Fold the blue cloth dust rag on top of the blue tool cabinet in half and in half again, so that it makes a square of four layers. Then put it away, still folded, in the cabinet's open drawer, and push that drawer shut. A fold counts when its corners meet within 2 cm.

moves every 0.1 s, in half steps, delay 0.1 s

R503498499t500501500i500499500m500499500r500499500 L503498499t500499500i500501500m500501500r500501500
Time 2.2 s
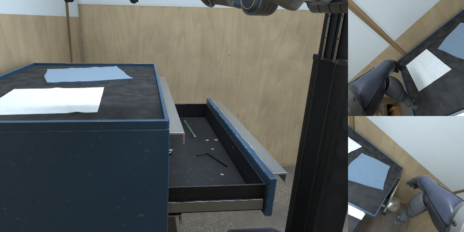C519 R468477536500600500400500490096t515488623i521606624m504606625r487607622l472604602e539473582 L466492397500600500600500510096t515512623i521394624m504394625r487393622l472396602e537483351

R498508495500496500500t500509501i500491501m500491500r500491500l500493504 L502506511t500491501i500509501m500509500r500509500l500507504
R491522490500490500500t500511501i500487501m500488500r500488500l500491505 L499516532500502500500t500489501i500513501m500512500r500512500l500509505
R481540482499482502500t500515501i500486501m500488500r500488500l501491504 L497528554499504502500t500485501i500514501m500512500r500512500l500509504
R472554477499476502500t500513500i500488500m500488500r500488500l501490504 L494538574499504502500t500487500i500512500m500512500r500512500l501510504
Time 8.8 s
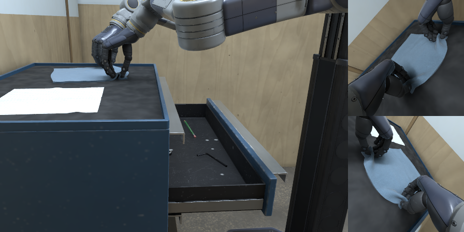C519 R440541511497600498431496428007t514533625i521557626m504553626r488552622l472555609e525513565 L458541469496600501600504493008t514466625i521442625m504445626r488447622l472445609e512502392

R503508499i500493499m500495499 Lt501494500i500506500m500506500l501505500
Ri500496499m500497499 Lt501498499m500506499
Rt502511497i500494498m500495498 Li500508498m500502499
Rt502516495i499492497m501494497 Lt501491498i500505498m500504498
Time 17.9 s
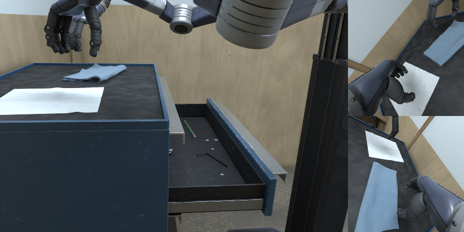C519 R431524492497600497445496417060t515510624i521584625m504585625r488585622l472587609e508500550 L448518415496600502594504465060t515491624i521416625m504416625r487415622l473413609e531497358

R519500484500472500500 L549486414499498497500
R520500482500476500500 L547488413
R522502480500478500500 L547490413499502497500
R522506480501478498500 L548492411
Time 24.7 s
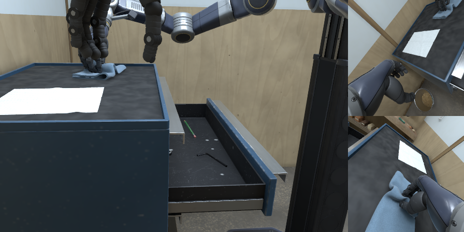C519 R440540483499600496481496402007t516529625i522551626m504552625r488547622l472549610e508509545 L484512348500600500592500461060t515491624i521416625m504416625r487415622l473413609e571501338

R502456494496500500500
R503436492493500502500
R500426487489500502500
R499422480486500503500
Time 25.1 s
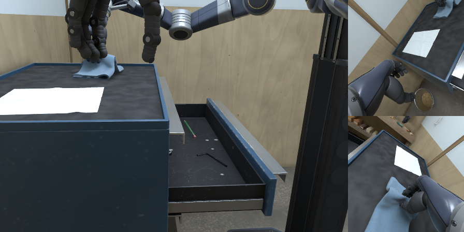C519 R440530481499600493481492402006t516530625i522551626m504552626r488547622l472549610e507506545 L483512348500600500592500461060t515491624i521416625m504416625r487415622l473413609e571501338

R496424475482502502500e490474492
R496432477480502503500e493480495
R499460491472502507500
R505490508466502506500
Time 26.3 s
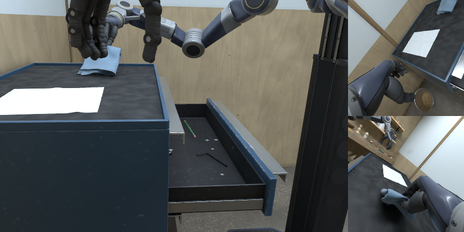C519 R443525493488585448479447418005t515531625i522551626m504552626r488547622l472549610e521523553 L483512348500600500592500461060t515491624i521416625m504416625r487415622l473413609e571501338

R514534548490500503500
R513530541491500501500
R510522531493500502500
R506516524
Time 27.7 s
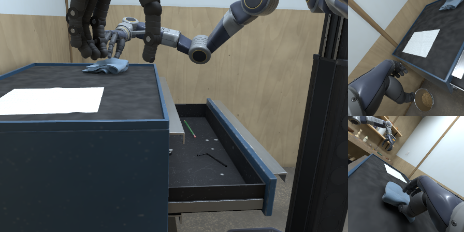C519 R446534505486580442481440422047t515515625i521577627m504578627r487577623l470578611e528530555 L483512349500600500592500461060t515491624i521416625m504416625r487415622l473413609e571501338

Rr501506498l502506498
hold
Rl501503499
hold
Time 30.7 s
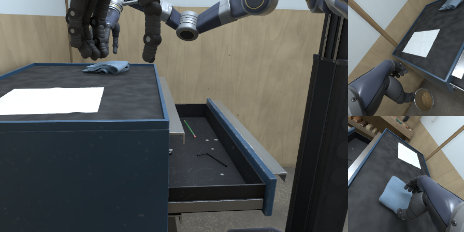C519 R446528504499600496476496403060t515509624i521584625m504584625r488585621l473587609e515507557 L483512349500600500592500461060t515491624i521416625m504416625r487415622l473413609e571501338

R501500503
R501504498
R499514491
R497524486
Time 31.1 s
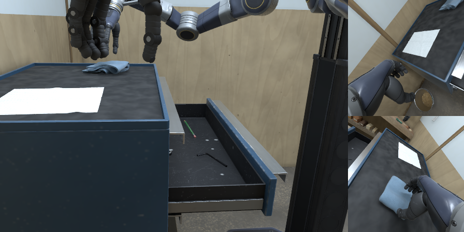C519 R445528504499600496476496403060t515509624i521584625m504584625r488585621l473587609e515507557 L483512349500600500592500461060t515491624i521416625m504416625r487415622l473413609e571501338

R497532486
R500534489
R502534494
R502528501
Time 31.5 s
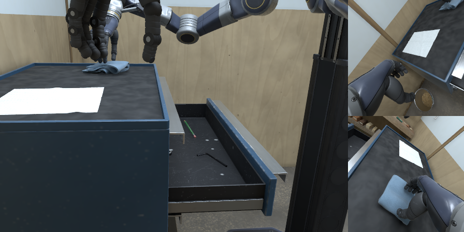C519 R445535501499600496476496403060t515509624i521584625m504584625r488585621l473587609e515511555 L483512349500600500592500461060t515491624i521416625m504416625r487415622l473413609e571501338

R501520503
R501512503
hold
R501504503500500500500
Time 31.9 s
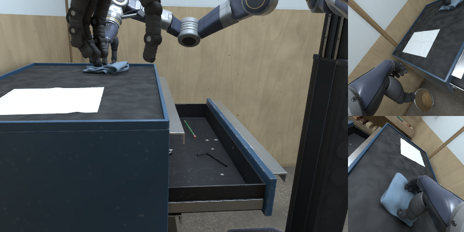C519 R445539500499600496476496403060t515509624i521584625m504584625r488585621l473587609e516513555 L484511349500600500592500461060t515491624i521416625m504416625r487415622l473413609e571501338

hold
hold
Rt500506500i500495500m500495500r500495500l500494500
R502504505
R504504508t500506500i500495500r500495500l500495500
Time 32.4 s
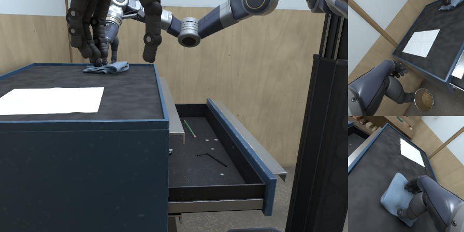C519 R444539500499600495476495403056t515511624i521583625m504582625r488583621l473583609e516513555 L484512349500600500592500461060t515491624i521416625m504416625r487415622l473413609e571501338

R504504508t500505500i500495500m500495500r500495500l500495500
R504506508i500495500r500495500l500495500
R504504508t500504500i500495500m500496500r500495500l500495500
R505504510t500504500i500495500m500495500r500495500l500495500
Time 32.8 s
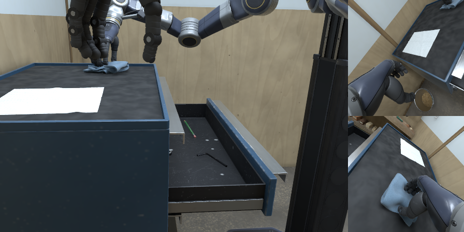C519 R445539501498600495476495403047t515516624i521579625m504578625r488577621l473577609e516513555 L484512348500600500592500461060t515491624i521416625m504416625r487415622l473413609e571501338

Ri500495500r500495500l500495500
R504506508t500504500i500495500m500496500r500495500l500495500
R504506508i500495500m500496500r500495500l500495500
R505506510t500504500i500495500m500496500r500495500l500495500
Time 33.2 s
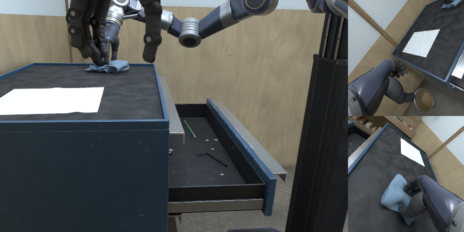C519 R445539502498600495476495403040t515520624i521576625m504574625r488571621l473571609e517514556 L484512348500600500592500461060t515491624i521416625m504416625r487415622l473413609e571501338

R505508510t500504500i500495500m500495500r500495500l500495500
R503508510t500504500i500495500m500495500r500495500l500495500
R503508510t500504500i500495500m500495500r500495500l500495500
R503508510t500504500i500494500m500495500r500495500l500495500
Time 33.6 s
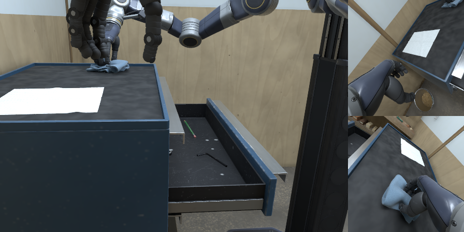C519 R445539503498600495476495403033t515523624i521573626m504569625r488566622l473565609e517514556 L484512348500600500592500461060t515491624i521416625m504416625r487415622l473413609e571501338

R505508510t500505500i500494500m500495500r500495500l500495500
R505508510t500505500i500494500m500495500r500495500l500495500
R505508510t500505500i500493500m500495500r500495500l500495500
R503508510t500506500i500493500m500494500r500495500l500495500
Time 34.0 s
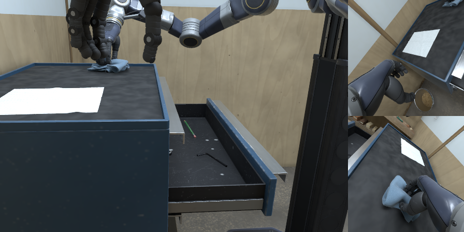C519 R446539504498600495476495403025t515527625i521568626m504565626r488560622l472558609e518514557 L484512348500600500592500461060t515491624i521416625m504416625r487415622l473413609e571501338

Rt500506499i500495499m500494499r500494500l500495500
Rt500508499i500498499m500493499r500494499l500495500
Rt500503499m500493499r500494499l500495500
Rt500504499i500497499m501498499r500498499l500498500
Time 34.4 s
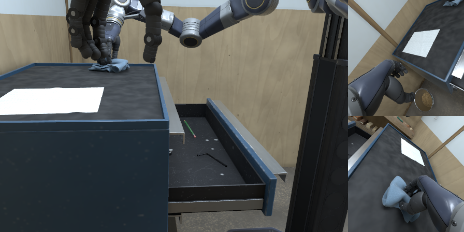C519 R446539505498600495476495403021t515528625i521566626m503562626r488555622l472552609e518514557 L484512348500600500592500461060t515491624i521416625m504416625r487415622l473413609e571501338

R502508505t500511497i500493499m501497498r500502500l501507500
Rt501518495i500490498m501496498
Rt501522494i500489497m500494498
Ri500490497l500502500
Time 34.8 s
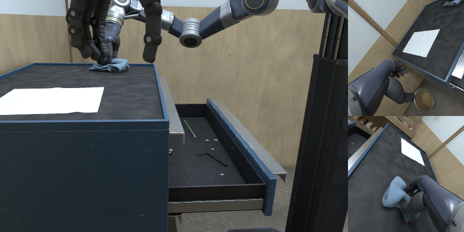C519 R445539505498600495476495403017t516530624i521564625m504562626r487557622l473557609e518514557 L484512348500600500592500461060t515491624i521416625m504416625r487415622l473413609e571501338

hold
Rr500499499
R503500503i500491497l500499500
R504488501498500499500
R505468498496500500500r500499500
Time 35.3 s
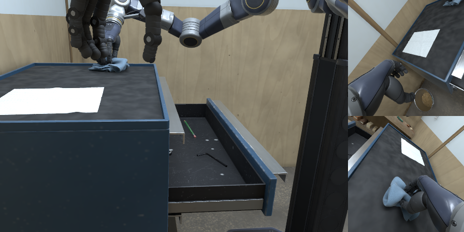C519 R446538505499600495476495403015t516532624i521563625m504562626r487557622l473558609e518514557 L483512348500600500592500461060t515491624i521416625m504416625r487415622l473413609e571501338

R506448496493500502500
R507434494491500501500
R505428491491500501500m501493497
R509426486490500503500e490474503
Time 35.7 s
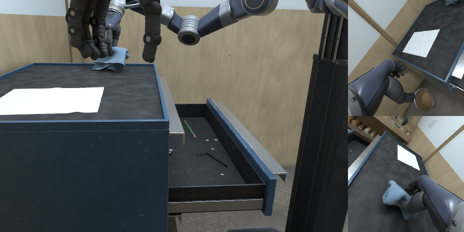C519 R446527503498599490476489403014t516533624i521563625m504562626r487557622l473557609e517511557 L483511349500600500592500461060t515491624i521416625m504416625r487415622l473413609e571501338

R518426481486500503500e496480505
R530434471489498502500e499488504
R546448457491496501500
R556466446494494500500
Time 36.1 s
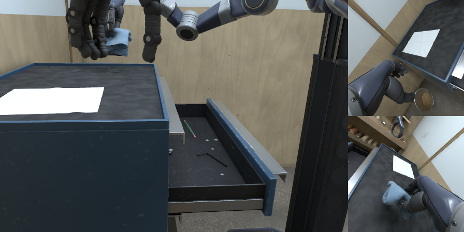C519 R451512497496598482477481404014t516533624i521563625m504561626r487557622l473557609e515507558 L483512349500600500592500461060t515491624i521416625m504416625r487415622l473413609e571501338

R563484440496492500500
R568496438496492500500
R568498438496492499500
R568498438498492499500e501514492
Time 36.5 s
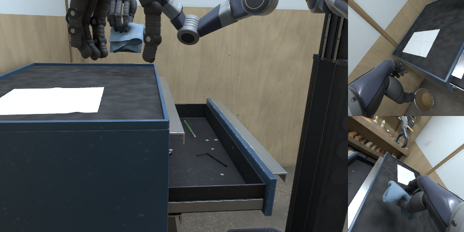C519 R464509484497598479483478404014t517533624i521563625m504561626r487557622l473557609e516511557 L483512349500600500592500461060t515491624i521416625m504416625r487415622l473413609e571501338

R568500438497492501500e501512492
R570500438496492500500
R570500436496492499500
R569500436496492499500
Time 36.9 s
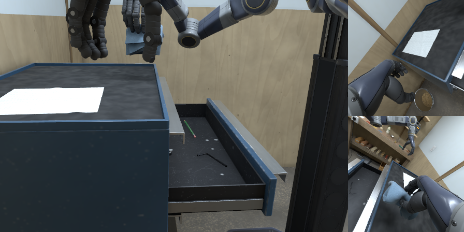C519 R479509470498597477488477403014t517533624i521563625m504561626r487557622l473557609e516514555 L483512349500600500592500461060t515491624i521416625m504416625r487415622l473413609e571501338

R570498436496492500500
R570498436496492500500e487502476
R571500435496492500500
R571500435496492500500
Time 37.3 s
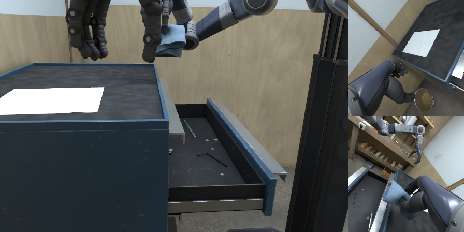C519 R494509455499597475494475403014t517534624i521563625m504561626r487557622l473557609e514516550 L483512348500600500592500461060t515491624i521416625m504416625r487415622l473413609e571501338

R573498435496492499500
R572500433496492499500
R572502433497490501500e476492455
R566512431497492501500e479494447
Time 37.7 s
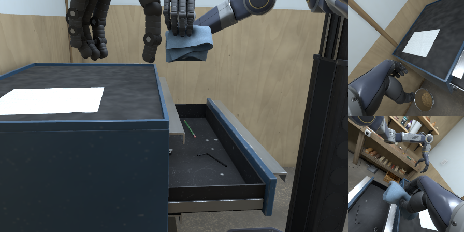C519 R510509440501596473500473404014t518534624i521563625m504561626r487557622l473557609e509515541 L483512348500600500592500461060t515491624i521416625m504416625r487415622l473413609e571501338

R559526428496494500500e486506446
R547542426496496500500e494518447
R532554431e502522449
R520562435
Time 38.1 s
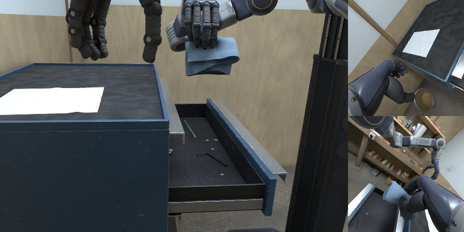C519 R521516423502596472504472404013t518534624i521563625m504561626r487557622l473557609e506515529 L483512348500600500592500461060t515491624i521416625m504416625r487415622l473413609e571501338

R512568438
R510570440
R509568441
R507564445
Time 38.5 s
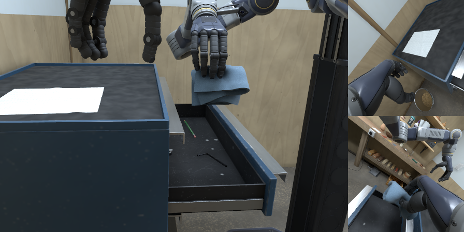C519 R524531409502596472504472404013t518534624i521563625m504561626r487557622l473557609e508522519 L483512348500600500592500461060t515491624i521416625m504416625r487415622l473413609e571501338

R507558452
R506546462e509512476
R503534474
R502520484
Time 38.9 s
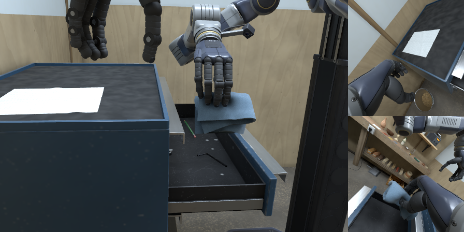C519 R525543399502596472504471404013t518534624i521563625m504561626r487557622l473557609e510526512 L483512348500600500592500461060t515491624i521416625m504416625r487415622l473413609e571501338

R502508494
hold
hold
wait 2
R503516503494498500500
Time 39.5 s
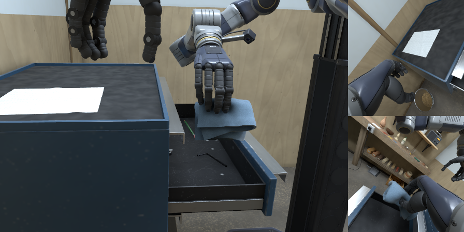C519 R525544397502596471504471404013t518534624i521563625m504561626r487557622l473557609e511527510 L483512348500600500592500461060t515491624i521416625m504416625r487415622l473413609e571501339

R502538505487498500500
R500556506483500500500
R499566508478500501500
R502570511478500501500e546544543
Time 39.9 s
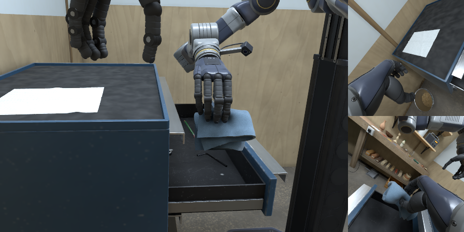C519 R525552397502593464505464407013t518534624i521563625m504561626r487557622l473557609e516534515 L483512348500600500592500461060t515491624i521416625m504416625r487415622l473413609e571501338

R503568516479500499500
R500562523484500498500
R498556533489500500500
R499550542491500501500
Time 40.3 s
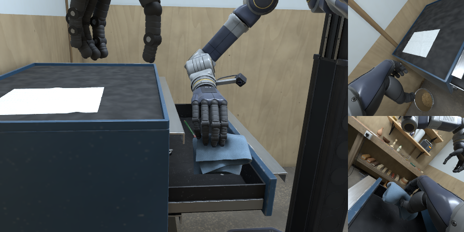C519 R525566400503587451504451413013t518534624i521563625m504561626r487557622l473557609e526542525 L483512348500600500592500461060t515491624i521416625m504416625r487415622l473413609e571501339

R499546549489500500500
R500542553490500498500
R500538553492500499500
R501532549491498501500e570530530
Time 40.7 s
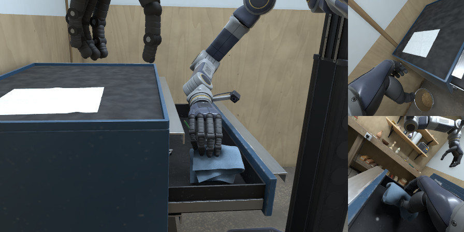C519 R524578411503583444503444417013t518534624i521563625m504561626r487557622l473557609e536545538 L483512348500600500592500461060t515491624i521416625m504416625r487415622l473413609e571501339

R500526540491498501500e567526521
R499520532e552518511
R501514522496500500500e535512504
R502508511e516506502
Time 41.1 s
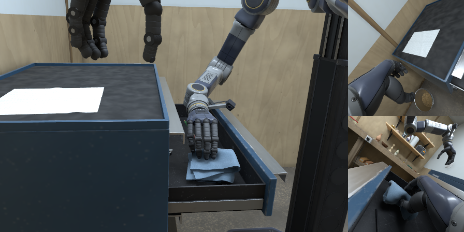C519 R524583418503580440504440420013t518534624i521563625m504561626r487557622l473557609e546549541 L484511348500600500592500461060t515491624i521416625m504416625r487415622l473413609e571501339

R502502505e504502500
Re498500499
R501498503
hold
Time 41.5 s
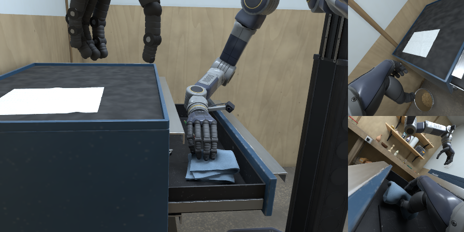C519 R524584420503579439504439421013t518535624i521563625m504561626r487557622l473557609e549550542 L483512348500600500592500461060t515491624i521416625m504416625r487415622l473413609e571501338

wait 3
Rt498506498i499497499m500500499r500505500l499506501
Rt498490501i500509501m500512500r500517501l498513502
Rt497479500i500517500m500518499r500521500l500522500
Rt498477500i500517500m500517499l500517500
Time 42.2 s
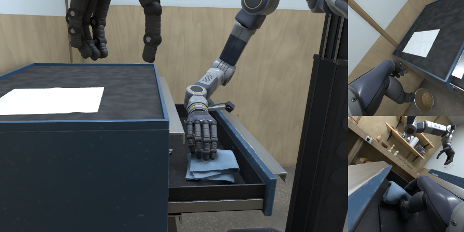C519 R524584420503579439504439421018t517533624i521566625m504565626r487563622l472563610e548550542 L483512348500600500592500461060t515491624i521416625m504416625r487415622l473413609e571501338

Rt499482499i500512499m500511499r500511499l501512499
Rt500493500i500504500r500506499l501507499
Rt500499500m500501500
Rt500502500i500499500
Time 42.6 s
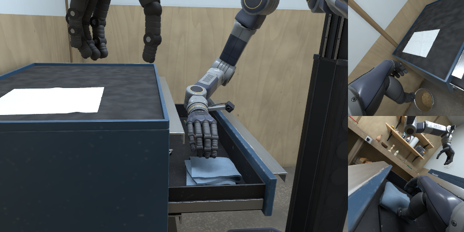C519 R524584420503579439504439421058t515510624i521583625m504582625r487581622l472582610e549550542 L483512348500600500592500461060t515491624i521416625m504416625r487415622l473413609e571501338

hold
Rt500501500
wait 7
R501498503
R501490509
R500482517
R502468524
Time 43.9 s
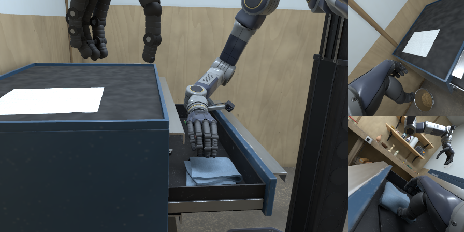C519 R524583420503579439504439421055t515512624i521582625m504582625r487582621l473584609e548549542 L483512348500600500592500461060t515491624i521416625m504416625r487415622l473413609e571501338

R507456528503498499500
R515444523511492498500
R522436517518488498500
R536434511520484497500
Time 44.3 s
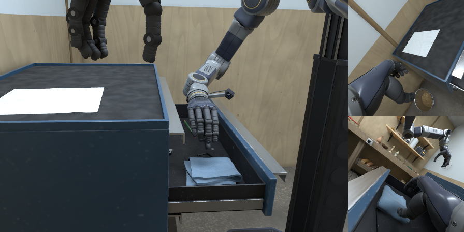C519 R525574425505582442505442419055t515512624i521582625m504582625r487582621l473584609e541543549 L484512349500600500592500461060t515491624i521416625m504416625r487415622l473413609e571501338

R551442512521482495500
R568464519519482494500
R581486524515482493500e471470498
R588498526513482494500
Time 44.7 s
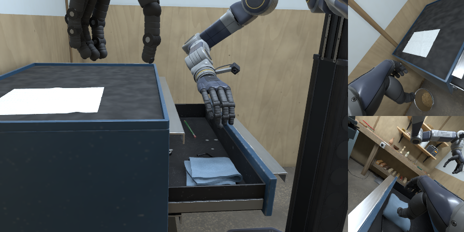C519 R536563429514589457515455412055t515512624i521582625m504582625r487582621l473584609e523527551 L483512348500600500592500461060t515491624i521416625m504416625r487415622l473413609e571501339

R588502526513482494500
R588502526513482494500
R589504524513482494500
R589510524515480495500
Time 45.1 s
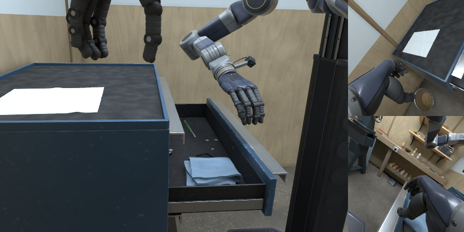C519 R557564436524592470526464411055t515512624i521582625m504582625r487582621l473584609e520526549 L483512348500600500592500461060t515491624i521416625m504416625r487415622l473413609e571501338

R585520525515480495500
R561546518510488497500
R536568511
R517574506
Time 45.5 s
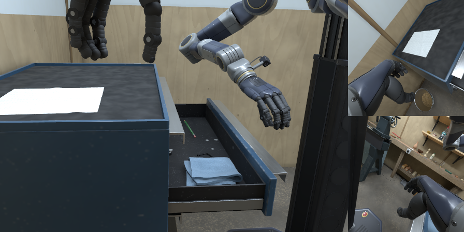C519 R572569440529594480535471411055t515512624i521582625m504582625r487582621l473584609e520529545 L483512348500600500592500461060t515491624i521416625m504416625r487415622l473413609e571501338

R507566505
R504550501
R504534501
R504516501
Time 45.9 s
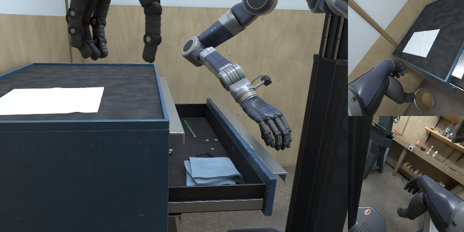C519 R574583440529594481535471411055t515512624i521582625m504582625r487582621l473584609e522531544 L483512349500600500592500461060t515491624i521416625m504416625r487415622l473413609e571501338

R501504503500500500500
hold
hold
Li500499500
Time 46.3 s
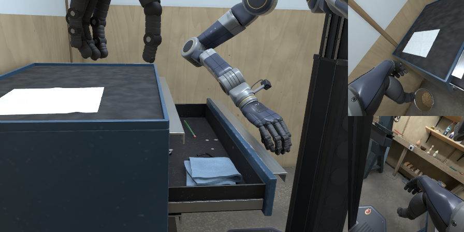C519 R574586440529594481535471411055t515512624i521582625m504582625r487582621l473584609e522531544 L483512348500600500592500461060t515491624i521416625m504416625r487415622l473413609e571501338

Lt516491501i500490499m500496501r500499500
Lt542471495i502477496m500483502r500489500l499497499
Lt554447479i504456484m500456495r498468496l495486494
Lt539431461i505455478m500440479r496450484l491476488
Lt500429454m501452477r496458481l490471480
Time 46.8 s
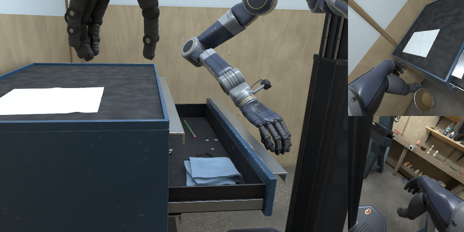C519 R574586440529594481535471411055t515512624i521582625m504582625r487582621l473584609e522531544 L483512348500600500592500461058t555467621i523392621m504397627r487403622l471409608e571501338

Lt485453467i502487489m501479486r498477485l493480485
Lt487481487i500496496m500492493r499490492
Lt498501502i497505505m500505504r499496496l498496495
Lt497514510i491533521m499542519r500521513l499504503
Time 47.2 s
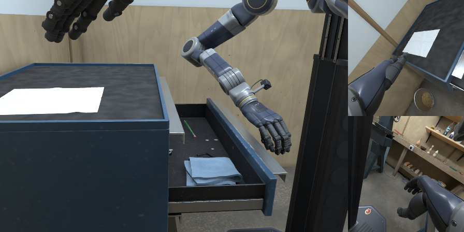C519 R574586440529594481535471411055t515512624i521582625m504582625r487582621l473584609e522531544 L483512348500600500592500461027t560398575i526362604m505351606r483360603l461380589e571501338

Lt488527513i491568525m500590506r504570516l505541516
Lt475539508i495578516m502595469r507596481l514575498
Lt468543496i499557501m502562450r506574452l516572471
Lt476531493r504534453l506542457
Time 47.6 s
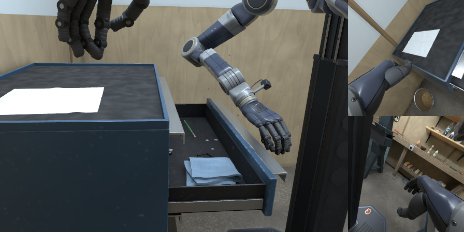C519 R574586440529594481535471411055t515512624i521582625m504582625r487582621l473584609e522531544 L483512348500600500592500461000t547423589i517425629m504436613r486427617l472420604e571501338

Li500505499m501503486l504511471
Lt493504496i500499500m500501496r500501493l504501492
Lt496501498r500500495l501500497
Lt499501498i500502499m500500499l501499498e485516507
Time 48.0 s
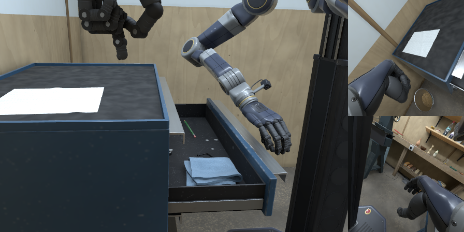C519 R574586440529594481535471411055t515512624i521582625m504582625r487582621l473584609e522531544 L483512348500600500592500461000t524455583i517450625m506456575r490460570l477462562e571501338

Lt499501498i499500500e471534515
Li500498501e463540520
Li500498501e461540524
Lt498499499e459536525
